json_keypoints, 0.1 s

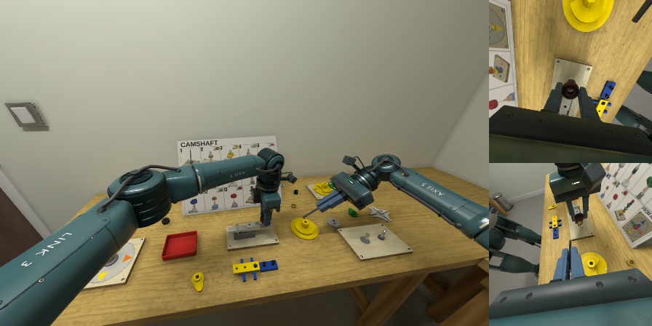R 500 -242 964, -12 81 -58, 99 14 -1, 4. L 517 -75 903, 0 0 -100, -99 -14 0, 31. Base. Camera 121 -1 1311, 89 -1 -46, -1 -100 0
{"right": {"points": [514.2, -339.4, 1033.5, 487.9, -244.0, 964.4, 512.1, -240.6, 964.3]}, "left": {"points": [516.6, -74.6, 1023.4, 491.4, -78.2, 903.4, 541.9, -71.2, 903.4]}, "base": [0.0, 0.0, 0.000]}

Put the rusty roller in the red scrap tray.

{"right": {"points": [514.1, -339.5, 1033.5, 489.8, -243.8, 964.4, 510.1, -241.0, 964.3]}, "left": {"points": [516.6, -75.5, 1027.0, 493.9, -78.8, 907.1, 539.2, -72.5, 907.0]}}
